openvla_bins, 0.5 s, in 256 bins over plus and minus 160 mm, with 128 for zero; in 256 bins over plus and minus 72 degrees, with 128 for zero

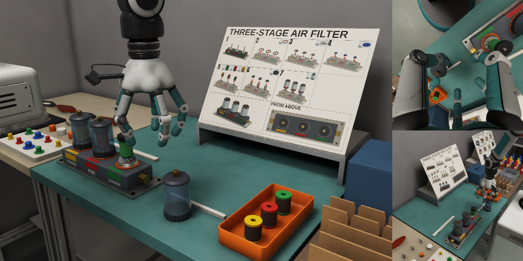R -92 3 691, 3 94 34, 64 -28 72, 81, tips 0 -49 146, 46 -15 146, 28 39 147, -29 39 146, -47 -15 147. Base. Camera 391, -3 -94 -33

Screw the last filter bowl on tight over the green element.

167 162 100 127 82 112 131 128 128 128 128 128 128 128 128 128 128 128 128 128 128 128 128 128 128
